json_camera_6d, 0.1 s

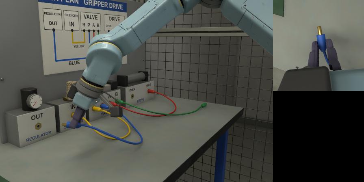R -160 82 647, -43 88 20, 16 -15 98, 15. Base. Camera 324, 0 -98 -21
{"arm": {"position": [-0.160, 0.082, 0.647], "rotation": [-0.888, -0.453, 0.072, 0.156, -0.150, 0.976], "gripper": 0.015}, "base": [0.000, 0.000, 0.000]}

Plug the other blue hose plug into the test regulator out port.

{"arm": {"position": [-0.196, 0.063, 0.680], "rotation": [-0.843, -0.488, 0.224, 0.317, -0.116, 0.941], "gripper": 0.000}, "base": [0.000, 0.000, 0.000]}
